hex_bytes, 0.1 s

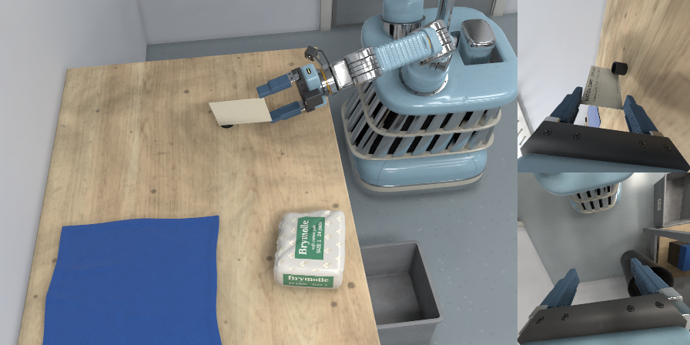R 67 1072 1731, 0 100 0, 8 0 -100, 94. L -27 997 1061, -94 25 -22, 24 97 6, 75. Camera 1971, -4 76 65, 100 5 0

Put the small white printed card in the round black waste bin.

8008008008008008000008937FD7CB7D9867823528
